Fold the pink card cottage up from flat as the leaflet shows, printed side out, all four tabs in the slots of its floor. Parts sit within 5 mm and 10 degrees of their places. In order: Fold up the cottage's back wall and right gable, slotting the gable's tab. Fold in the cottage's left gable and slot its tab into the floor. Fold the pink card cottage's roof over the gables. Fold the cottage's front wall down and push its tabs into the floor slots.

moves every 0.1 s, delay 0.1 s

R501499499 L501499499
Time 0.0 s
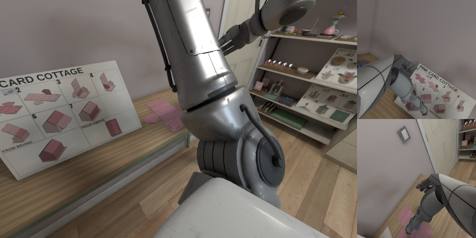C540 R533526386416553514534530589104t509490633i525612635m507613635r489613631e490473334 L392522285523546586597499474104t509510633i525388635m506387635r489387631e366541171 E444540

R501498499 L501498499
R501494499e498496500 L501494499e500496500
R500488499e498489500 L501488499e500490500
R501483499e498484500 L501483499e500485500
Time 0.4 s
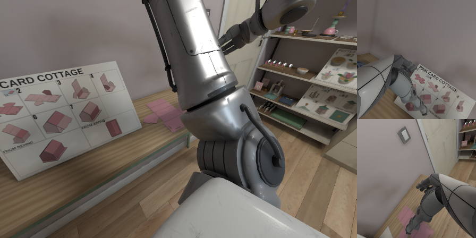C540 R533525386416553514534530589104t509490633i525612635m507613635r489613631e490474334 L392522285523546586597499474104t509510633i525388635m506387635r489387631e366542171 E444540

R501479499e498482500 L501479499e500482501
R501475499e497480499 L501475499e500479501
R500474499e497479498 L500474499e500478501
R501477499e498480499 L500477499e500480500
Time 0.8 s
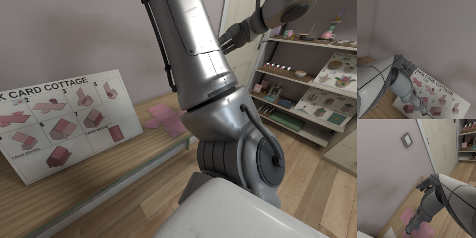C540 R533524386416553514534530589104t509490633i525612635m507613635r489613631e490474333 L392520285523546586597499474104t509510633i525388635m506387635r489387631e366542171 E444540

R501479499e498481500 L501479499e500481500
R501479499e498481500 L501479499e500481500
R501480499e498481500 L501480499e500482500
R501479499e498481500 L501479499e500482500
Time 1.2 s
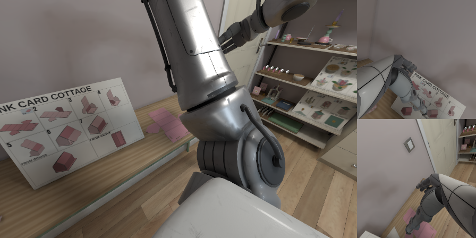C540 R533524386416553514534530589104t509490633i525612635m507613635r489613631e490474333 L392520285523546586597499474104t509510633i525388635m506387635r489387631e366541171 E444540

R500480499e498481500 L501480499e500482500
R500480499e498481500 L501480499e500482500
R501479499e498481500 L501479499e500481500
R501480499e498482500 L501480499e500482500
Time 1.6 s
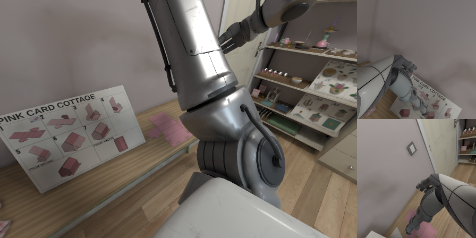C540 R533524386416553514534530589104t509490633i525612635m507613635r489613631e490474333 L392520285523546586597499474104t509510633i525388635m506387635r489387631e366541171 E444540

R501481498e498482501 L501481499e500483500
R501479498e498481500 L500479499e500482500
R501479499e498481500 L500479498e500482500
R501479499e498481500 L501479498e500482500
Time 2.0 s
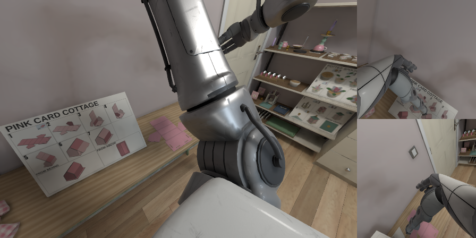C540 R533524386416553514534530589104t509490633i525612635m507613635r489613631e490474333 L392520285523546586597499474104t509510633i525388635m506387635r489387631e366541171 E444540

R501480499e498481500 L501480499e500482501
R501480499e498481500 L501480499e500482501
R500480499e498482501 L501480499e500482500
R500482499e498482502 L501482499e500483499
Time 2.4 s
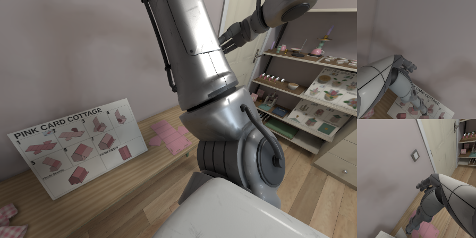C540 R533524386416553514534530589104t509490633i525612635m507613635r489613631e490474333 L392520285523546586597499474104t509510633i525388635m506387635r489387631e366542171 E444540

R501487499e499484502 L501487499e500486499
R501492499e499490501 L501492499e500492499
Re498498500
hold
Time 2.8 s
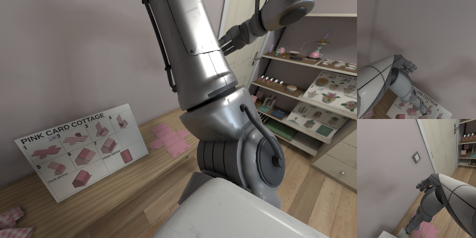C540 R533526386416553514534530589104t509490633i525612635m507613635r489613631e490474334 L392522285523546586597499474104t509510633i525388635m506387635r489387631e366542171 E444540

hold
hold
hold
B499499499
B497494497
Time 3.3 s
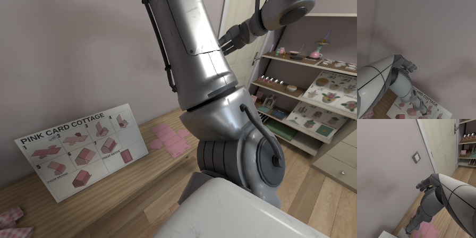C540 R533526386416553514534530589104t509490633i525612635m507613635r489613631e490473334 L392522285523546586597499474104t509510633i525388635m506387635r489387631e366541171 E444540

R502499499 B493485492
B488476488
B483468484
B479461479
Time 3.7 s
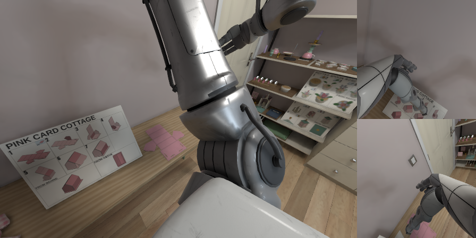C540 R533525386417553515535530589104t509490633i525612635m507613635r489613631e490473333 L393522285523546586597499474104t509510633i525388635m506387635r489387631e366541170 E444540

B475455475
B473450473
B471446471
B469443469
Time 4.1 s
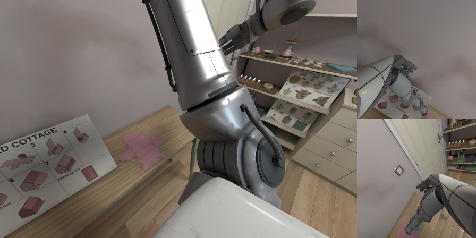C540 R533525386416553515534530589104t509490633i525612635m507613635r489613631e487473332 L392522284523546586597499474104t509510633i525388635m506387635r489387631e364541168 E444540

B468441469
B468441469
B468442468
B469444469
